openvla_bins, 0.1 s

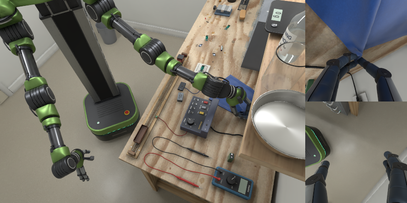R -357 344 1055, 11 55 83, 8 83 -56, 126, tips 0 -75 146, 12 74 147, -12 74 147. L 433 61 922, 53 71 46, 83 -53 -15, 0, tips 0 11 146, 12 -4 147, -12 -4 147. Camera 1741, -11 -55 -83

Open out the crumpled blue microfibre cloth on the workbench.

128 128 128 128 128 128 255 128 128 128 128 128 128 128 128 128 127 128 128 128 128 128 0 128 128 128 128 128 128 128 128 128
